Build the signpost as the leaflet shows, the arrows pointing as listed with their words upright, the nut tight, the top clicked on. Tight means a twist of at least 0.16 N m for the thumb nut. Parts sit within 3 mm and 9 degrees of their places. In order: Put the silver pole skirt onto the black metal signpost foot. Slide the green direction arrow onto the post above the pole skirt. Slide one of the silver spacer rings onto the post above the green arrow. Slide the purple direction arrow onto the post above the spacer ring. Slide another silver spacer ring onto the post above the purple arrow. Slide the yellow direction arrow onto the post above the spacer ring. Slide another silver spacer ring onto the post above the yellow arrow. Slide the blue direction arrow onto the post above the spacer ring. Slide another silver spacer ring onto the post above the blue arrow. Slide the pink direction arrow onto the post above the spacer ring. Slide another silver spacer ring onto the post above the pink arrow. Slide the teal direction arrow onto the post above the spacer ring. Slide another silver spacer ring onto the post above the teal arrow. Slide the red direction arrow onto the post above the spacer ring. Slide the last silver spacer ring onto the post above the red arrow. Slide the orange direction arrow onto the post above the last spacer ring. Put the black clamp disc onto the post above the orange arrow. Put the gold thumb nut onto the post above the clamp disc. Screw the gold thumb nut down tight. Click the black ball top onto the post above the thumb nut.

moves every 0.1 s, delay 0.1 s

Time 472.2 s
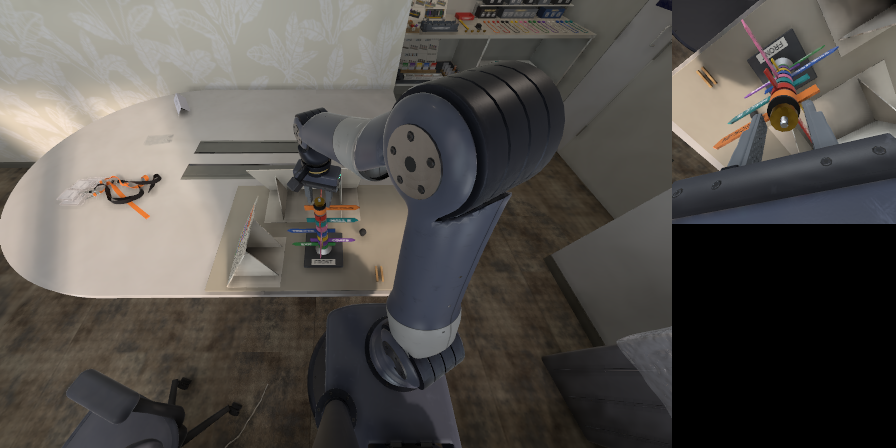C557 R488627352499600499401499515043e524529286 E500556

R500500500501470500500
R501499500501469500500
R501499499500469500500
R501499499500470500500
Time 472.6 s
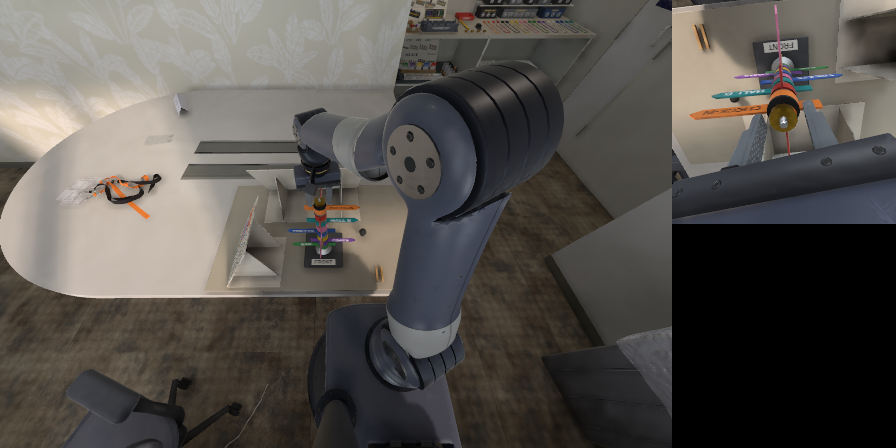C557 R488627352499600500405499469043e524529286 E500556

R501500500500470500500
R501500500500469500500
R501499500500469500500
R501499499500469500500
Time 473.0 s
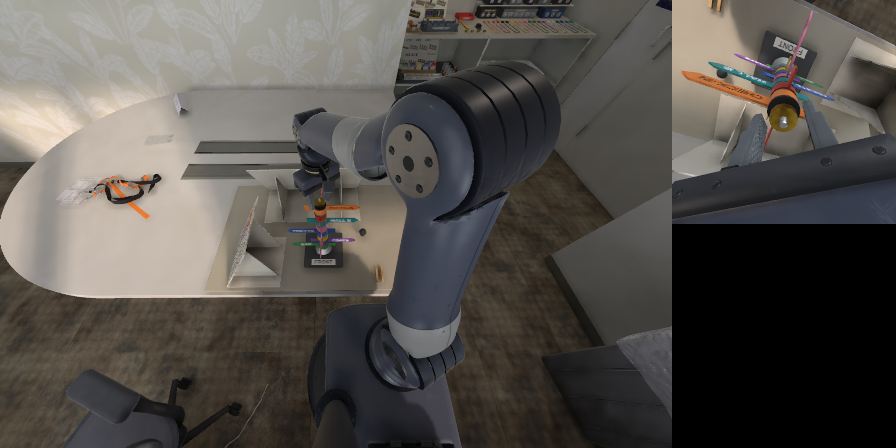C557 R488627352499600499429499429043e524529286 E500556

R501499499501476500500
hold
R501500500500498500500
hold
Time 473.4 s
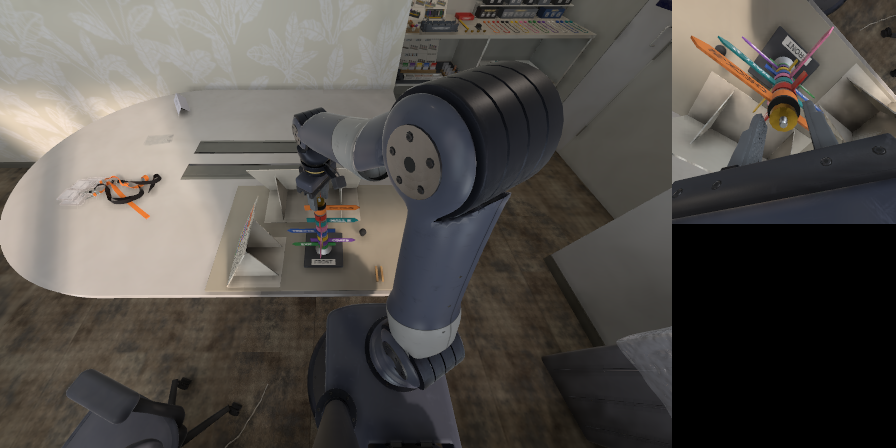C557 R488627352500600500446500416043e524529286 E500556

hold
hold
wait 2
R501499499500500500497
hold
